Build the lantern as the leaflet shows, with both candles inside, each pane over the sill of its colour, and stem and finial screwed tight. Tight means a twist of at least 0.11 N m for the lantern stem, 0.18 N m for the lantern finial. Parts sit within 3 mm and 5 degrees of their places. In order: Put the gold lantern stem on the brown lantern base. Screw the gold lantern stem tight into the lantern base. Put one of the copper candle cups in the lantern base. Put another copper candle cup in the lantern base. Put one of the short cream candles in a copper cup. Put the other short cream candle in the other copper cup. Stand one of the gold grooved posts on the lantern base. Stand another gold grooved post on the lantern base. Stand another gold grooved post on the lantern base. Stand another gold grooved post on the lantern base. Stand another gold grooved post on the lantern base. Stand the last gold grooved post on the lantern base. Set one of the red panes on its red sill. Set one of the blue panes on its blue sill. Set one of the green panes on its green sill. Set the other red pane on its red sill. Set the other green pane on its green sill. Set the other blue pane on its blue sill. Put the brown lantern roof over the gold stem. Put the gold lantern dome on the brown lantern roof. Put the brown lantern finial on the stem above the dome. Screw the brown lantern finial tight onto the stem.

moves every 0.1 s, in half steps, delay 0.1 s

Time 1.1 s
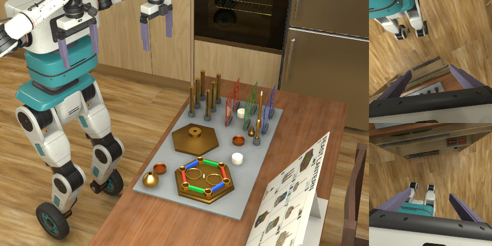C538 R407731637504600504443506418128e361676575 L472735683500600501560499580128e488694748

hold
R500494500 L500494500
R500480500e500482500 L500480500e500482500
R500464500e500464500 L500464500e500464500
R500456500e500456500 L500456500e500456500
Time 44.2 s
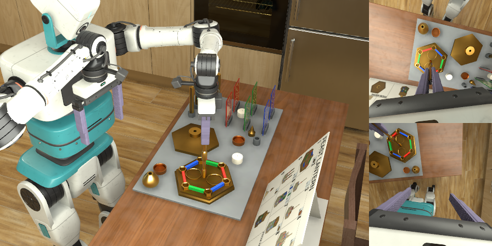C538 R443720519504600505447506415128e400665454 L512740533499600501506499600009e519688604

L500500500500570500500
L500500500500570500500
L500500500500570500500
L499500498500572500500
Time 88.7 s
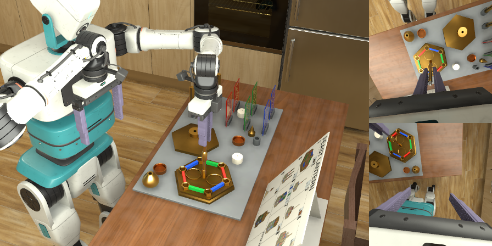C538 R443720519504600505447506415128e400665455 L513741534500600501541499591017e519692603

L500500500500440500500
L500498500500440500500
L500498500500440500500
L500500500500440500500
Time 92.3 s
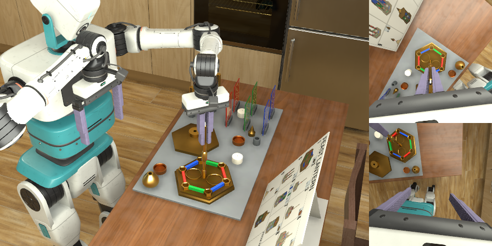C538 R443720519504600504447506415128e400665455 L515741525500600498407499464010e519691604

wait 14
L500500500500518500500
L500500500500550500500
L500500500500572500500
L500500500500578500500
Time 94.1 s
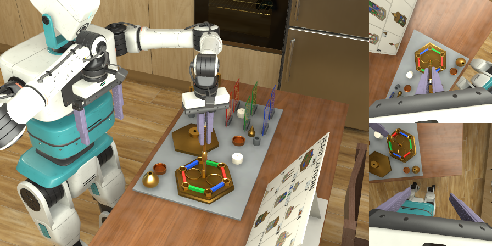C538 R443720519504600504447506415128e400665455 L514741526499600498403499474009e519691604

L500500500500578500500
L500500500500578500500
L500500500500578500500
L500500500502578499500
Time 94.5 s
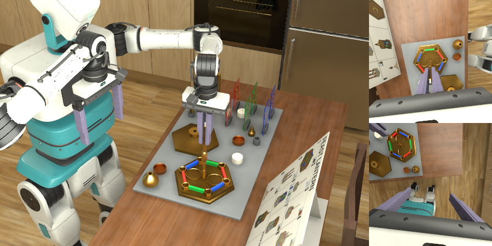C538 R443720519504600504447506415128e400665455 L512741527498600499408499539009e519692604

L500500500502578499500
L500500500500578500500
L500500500500578500500
L500500500500578500500
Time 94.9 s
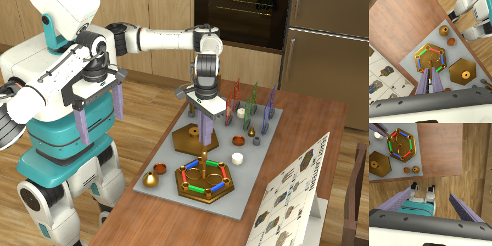C538 R443720519504600504447506415128e400665455 L511741530498600500440499580009e519693603

L500500500499578498500
L500500500499578498500
L500500500500578500500
L500500500500578500500
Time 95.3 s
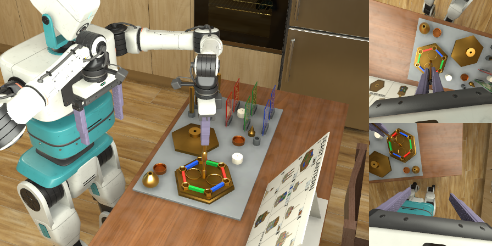C538 R443720519504600505447506415128e400665455 L511741533499600501503499600009e519693603

L500500500499578498500
L500500500499578498500
L500500500500578500500
L500500500500578500500
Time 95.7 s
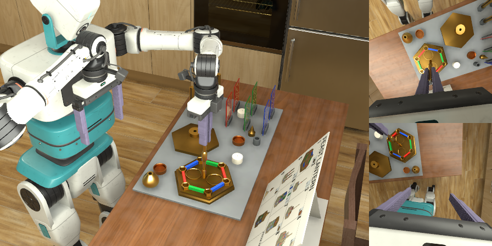C538 R443720519504600505447506415128e400665455 L514741535500600501559499581009e519694603

L500500500500578500500
L500500500500560500500
L500500500500528500500
hold
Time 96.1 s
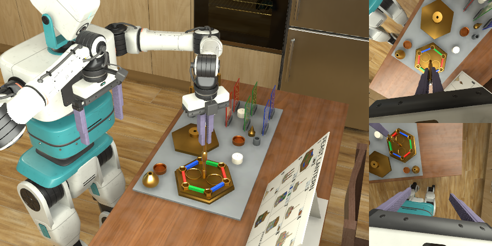C538 R443720519504600505447506415128e400665455 L516741535501600501592499539009e519694602

hold
L500500500500500500508
hold
hold
hold
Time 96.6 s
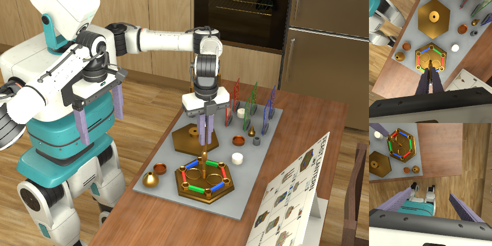C538 R443720519504600504447506415128e400665455 L516741535501600501593499536016e519694602

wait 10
L500500500500500500497
hold
hold
hold
L500500500500500500497
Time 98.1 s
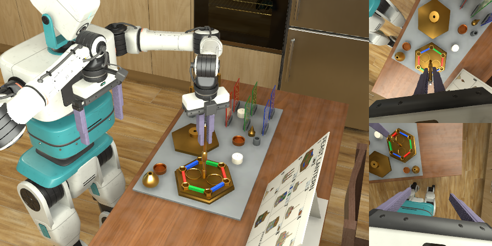C538 R443720519504600504447506415128e400665455 L516741535501600501593499536014e519694602

hold
L500500500500500500497
hold
hold
hold
L500500500500500500497
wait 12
L500500500500500500507
hold
hold
hold
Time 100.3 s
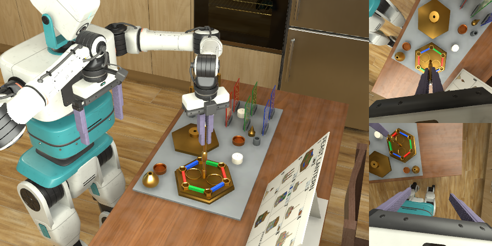C538 R443720519504600504447506415128e400665455 L516741535501600501593499536009e519694602

hold
hold
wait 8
L500500500500486500500
L500500500500462500500
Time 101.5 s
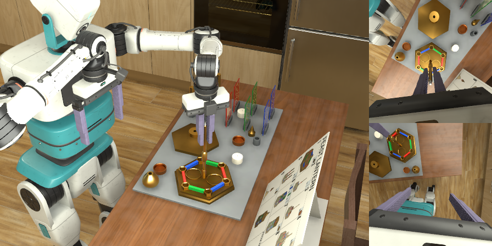C538 R443720519504600504447506415128e400665455 L516741535501600501593499536016e519694602

L500500500500444500500
L500500500500440500500
L500500500500440500500
L500500500500440500500
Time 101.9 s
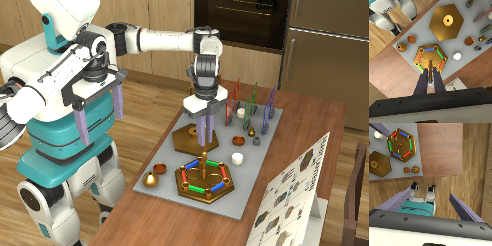C538 R443720519504600504447506415128e400665455 L514741535500600501574499567016e519694602

L500500500500440500500
L500500500500440500500
L500500500500440500500
L500500500498438501500
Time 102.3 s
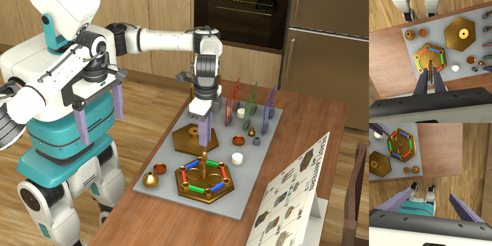C538 R443720519504600504447506415128e400665455 L512741534500600502536499593016e519694602

L500500500498438501500
L500500500500440500500
L500500500500440500500
L500500500500440500500
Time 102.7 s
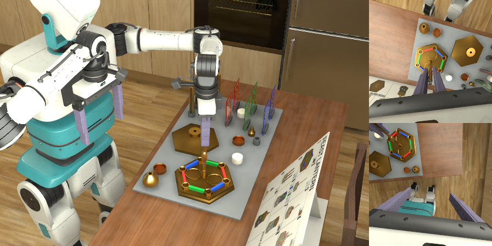C538 R443720519504600504447506415128e400665455 L511741532499600501490499600016e519694603

L500500500500440500500
L500500500500440500500
L500500500500440500500
L500500500500440500500
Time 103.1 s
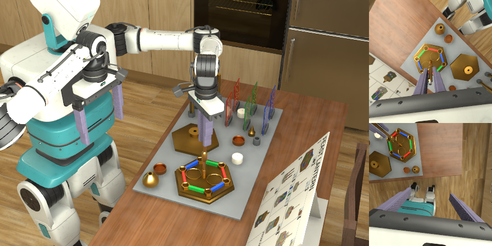C538 R443720519504600504447506415128e400665455 L511741530499600500452499588016e519694603

L500500500498440501500
L502500499498440501500
L500500500500440500500
L500500500500440500500
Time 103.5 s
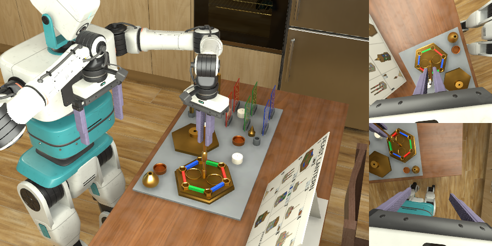C538 R443720519504600505447506415128e400665455 L511741528498600499418499557016e519694603

L500500500500440500500
L500500500501438502500
L500500500501438502500
L500500500500440500500
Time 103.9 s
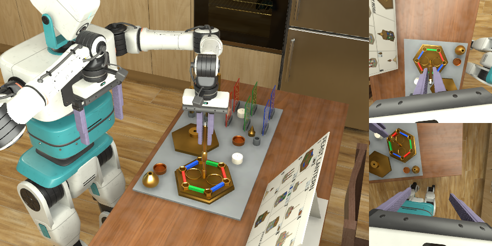C538 R443720519504600504447506415128e400665455 L513741526498600499400498508016e519693603

L500500500500440500500
L500500500500454500500
L500500500500478500500
hold
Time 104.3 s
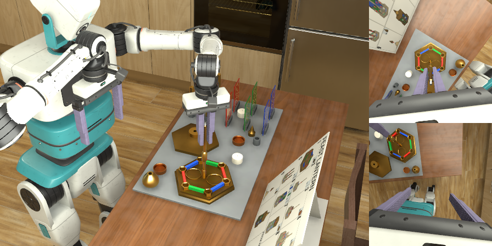C538 R443720519504600504447506415128e400665455 L515741525499600498406498466016e519693603

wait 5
L500500500500500500497
hold
hold
hold
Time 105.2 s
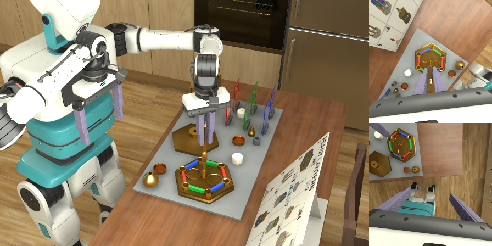C538 R443720519504600504447506415128e400665455 L515741525499600498407498464016e519693603

L500500500500500500497
hold
L500500500500500500497
hold
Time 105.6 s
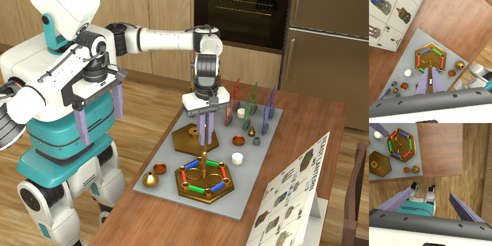C538 R443720519504600505447506415128e400665455 L515741525499600498407498464010e519693603

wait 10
L500500500500500500500
hold
hold
hold
hold
L500500500500508500500
L500500500500520500500
L500500500500528500500
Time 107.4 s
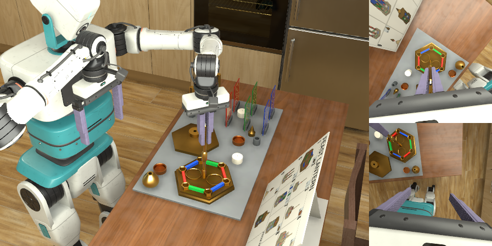C538 R443720519504600505447506415128e400665455 L515741525499600498406499466009e519693603

L500500500500530500500
L500500500500530500500
L500500500500530500500
L500500500500530500500
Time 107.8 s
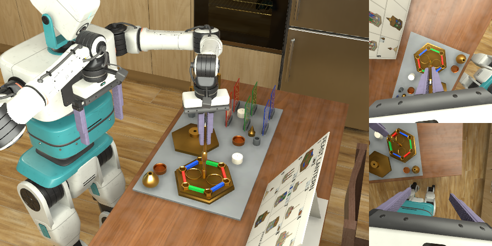C538 R443720519504600504447506415128e400665455 L514741526499600498401499487009e519693603

L500500500500530500500
L500500500500530500500
L500500500500530500500
L500500500500530500500
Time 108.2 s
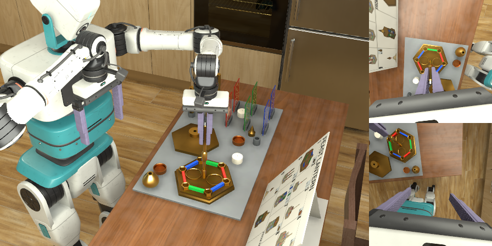C538 R443720519504600504447506415128e400665455 L513741526499600499401499511009e519693603

L500500500500530500500
L500500500500530500500
L500500500500530500500
L500500500500530500500
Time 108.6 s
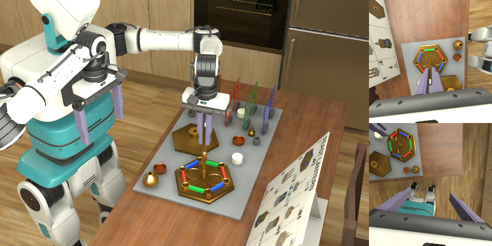C538 R443720519504600505447506415128e400665455 L512741527498600499405499531009e519694603

L500500500500530500500
L500500500500530500500
L500500500500530500500
L500500500500522500500
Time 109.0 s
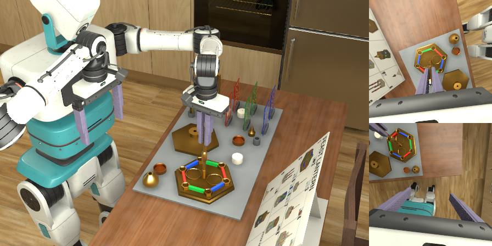C538 R443720519504600505447506415128e400665455 L511741528498600499416499554009e519694603

L500500500500510500500
hold
hold
L500500500500516500500
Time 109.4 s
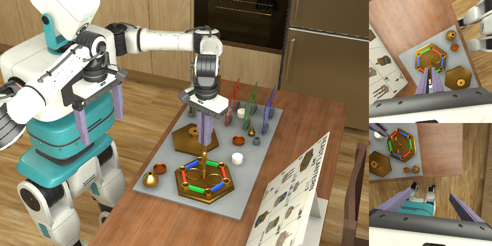C538 R443720519504600504447506415128e400665455 L511741528498600500422499563009e519694603

L500500500500542500500
L500500500499560498500
L500500500499566498500
L500500500500566500500
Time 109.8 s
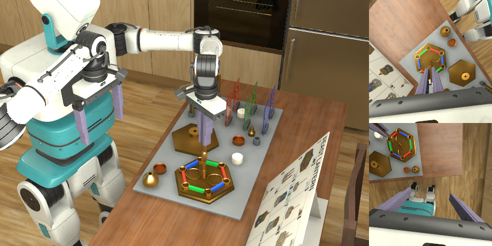C538 R443720519504600505447506415128e400665455 L511741530498600500442499582009e519694603

L500500500500566500500
L500500500500568500500
L500500500500568500500
L500500500500566500500
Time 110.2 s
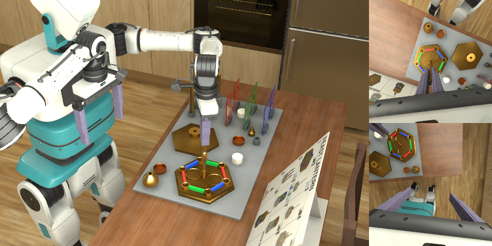C538 R443720519504600504447506415128e400665455 L511741532498600501490499599009e519695602

L500500500499566498500
L500500500499566498500
L500500500500566500500
L500500500500568500500
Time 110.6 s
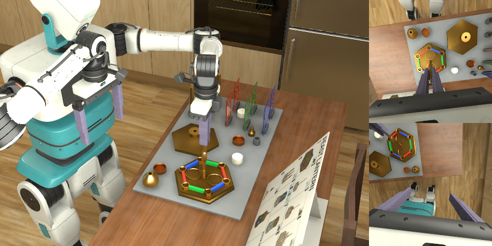C538 R443720519504600504447506415128e400665455 L512741534499600501539499592009e519695602

L500500500500568500500
L500500500500566500500
L500500500498552501500
hold
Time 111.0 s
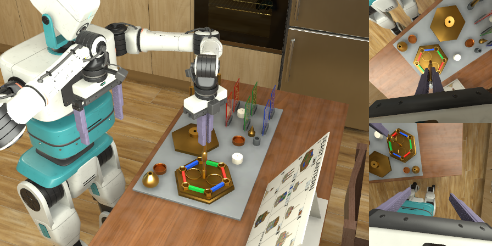C538 R443720519504600504447506415128e400665455 L514741535500600502575499566010e519695602

L502500499499506498500
hold
hold
L500500500500500500507
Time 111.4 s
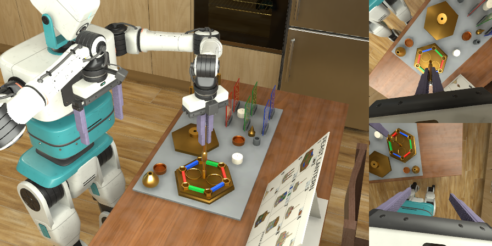C538 R443720519504600504447506415128e400665455 L515741535500600502586499551010e519695602

hold
hold
hold
hold
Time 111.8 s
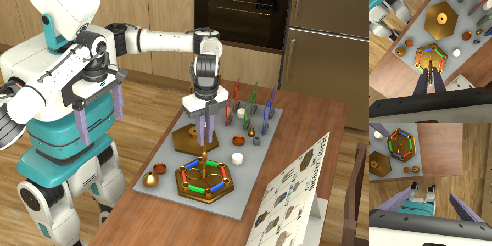C538 R443720519504600505447506415128e400665455 L515741535500600502586499551017e519695602

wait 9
L500500500500486500500
L500500500500462500500
L500500500500444500500
L500500500500438500500
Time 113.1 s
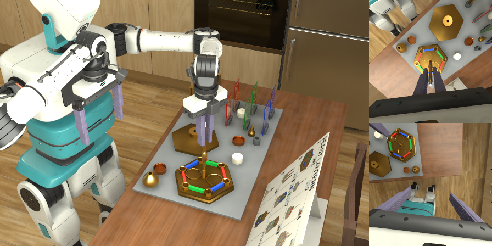C538 R443720519504600504447506415128e400665455 L514741535500600502574499567017e519695602

L500500500500440500500
L500500500500440500500
L500500500500440500500
L502500499500440500500
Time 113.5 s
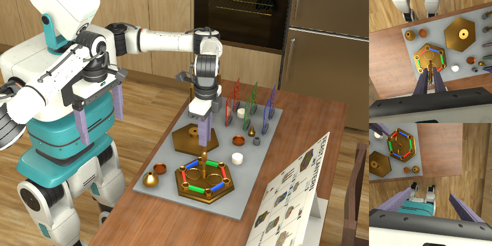C538 R443720519504600504447506415128e400665455 L512741534499600502536499593017e519695602

L502500499498440501500
L500500500498440501500
L498500501501440502500
L500500500501440502500
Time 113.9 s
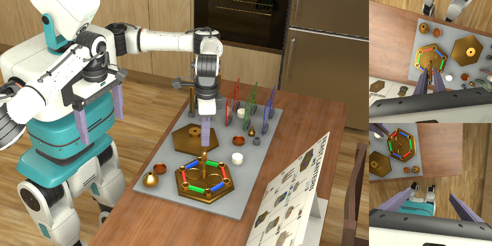C538 R443720519504600504447506415128e400665455 L511741532498600501491499600017e519695603

L499500498500438500500
L500500500500438500500
L500500500500440500500
L500500500500440500500
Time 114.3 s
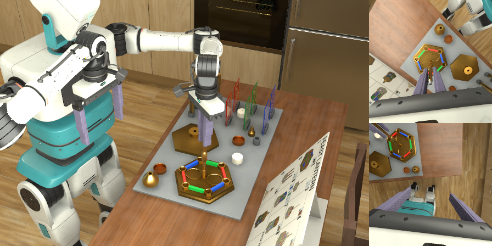C538 R443720519504600504447506415128e400665455 L511741530497600500447499584017e519695602

L500500500500440500500
L500500500500440500500
L500500500500440500500
L500500500500440500500
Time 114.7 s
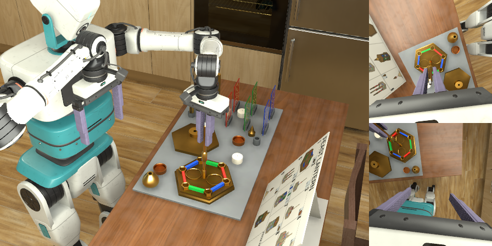C538 R443720519504600504447506415128e400665455 L511741528498600499414498552017e519695603

L500500500500440500500
L500500500500440500500
L500500500500440500500
L500500500500440500500
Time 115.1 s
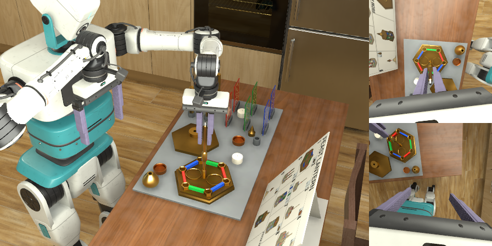C538 R443720519504600504447506415128e400665455 L513741526498600498400498508017e519695603

L500500500500440500500
L500500500500438500500
L500500500500438500500
L500500500500454500500
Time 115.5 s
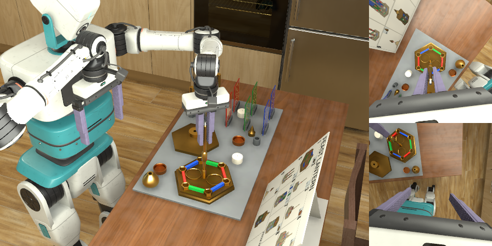C538 R443720519504600504447506415128e400665455 L515741525499600498408498462017e519694603

L500500500500478500500
hold
hold
hold
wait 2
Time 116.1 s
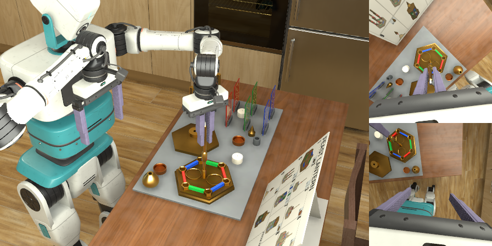C538 R443720519504600504447506415128e400665455 L515741525500600498415498448017e519694603

hold
L500500500500500500497
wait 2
L500500500500500500497
hold
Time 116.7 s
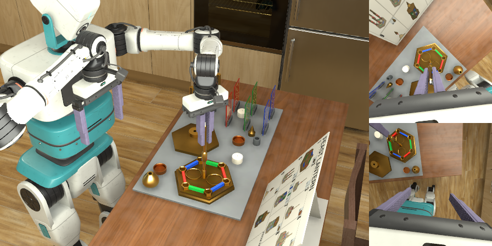C538 R443720519504600504447506415128e400665455 L515741525500600498415498448011e519694603

L500500500500500500497
hold
L500500500
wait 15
L500500500500518500500
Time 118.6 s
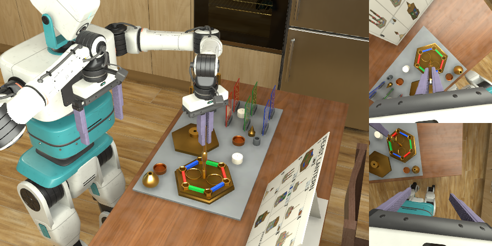C538 R443720519504600505447506415128e400665455 L516741525500600498415499448010e519694603

L500500500500550500500
L500500500500572500500
L500500500500566500500
L500500500500546500500
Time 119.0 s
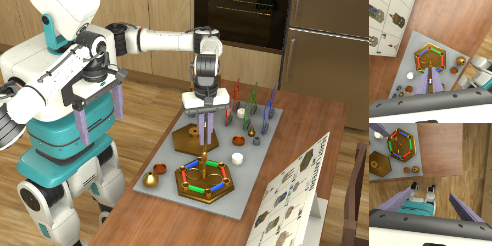C538 R443720519504600505447506415128e400665455 L514741526499600498401499484010e519694603

L500500500500532500500
L500500500500526500500
L500500500500526500500
L500500500500526500500
